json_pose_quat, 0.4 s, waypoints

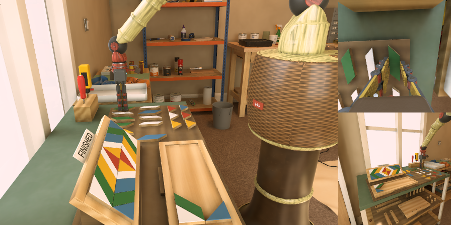R 665 -386 40, 0 0 -100, -25 -97 0, 27. Base. Camera 837 759 445, -31 -88 -37, -94 34 -1
{"arm": {"position": [0.665, -0.386, 0.040], "rotation": [0.001, 0.992, -0.124, -0.002], "gripper": 0.027}, "base": [0.000, 0.000, 0.000]}

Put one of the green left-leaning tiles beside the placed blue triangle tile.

{"arm": {"position": [0.656, -0.361, 0.076], "rotation": [0.000, 0.994, -0.111, -0.001], "gripper": 0.019}}
